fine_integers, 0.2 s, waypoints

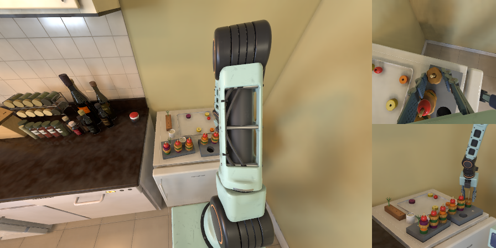R 476 -191 90, 20 -35 -91, -87 -49 0, 44. Base. Camera 0 126 718, 69 -8 -72, -12 -99 0
47584,-19130,9009,24925,-14551,5305,4431,0,0,0

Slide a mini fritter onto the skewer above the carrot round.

47603,-19120,8929,24937,-14549,5280,5851,-17,-27,0
